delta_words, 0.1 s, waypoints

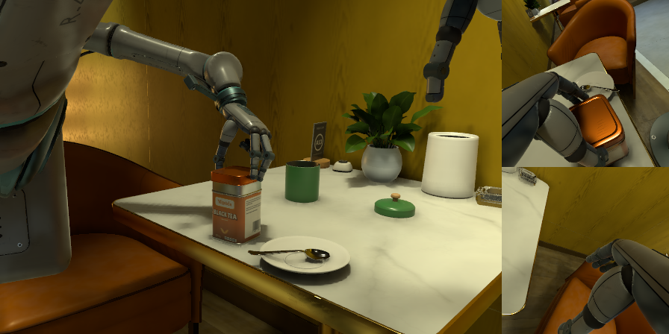R 234 11 445, 0 100 0, 95 0 30, 93, tips 15 -10 122, 21 103 119, 4 105 123, -13 105 119, -28 102 98. L -20 177 799, -16 96 -24, -80 2 60, 75, tips 14 0 123, 24 -90 122, 6 -91 123, -8 -29 64, -17 -31 56. Camera 1058, 0 21 98, 100 -2 0

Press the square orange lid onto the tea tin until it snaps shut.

R right 0t500500500 L right 1 close 14t502463495i498523500m500518498r500500499l501501502
